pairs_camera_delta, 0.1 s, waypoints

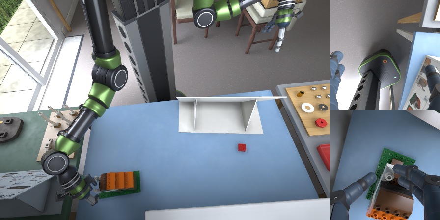R -286 331 717, 12 53 84, -55 -67 50, 30, tips 0 -23 145, 12 21 146, -12 28 147. L 523 -345 867, 10 50 86, 4 86 -51, 126, tips 0 75 145, 12 -74 147, -12 -74 147. Base. Camera 863, -10 -50 -86

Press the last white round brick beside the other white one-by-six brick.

R: position x=-1 y=-7 z=-12 rotation rx=-0.6 ry=+0.4 rz=+0.0 grip=-2 thumb thumb_x=+0 thumb_y=+0 thumb_z=+0 index index_x=+0 index_y=+0 index_z=+0 middle middle_x=+0 middle_y=-5 middle_z=+0 | L: position x=+0 y=+0 z=+0 rotation rx=+0.0 ry=+0.0 rz=+0.0 | base forward=+0 left=+0 turn_left=+0.0
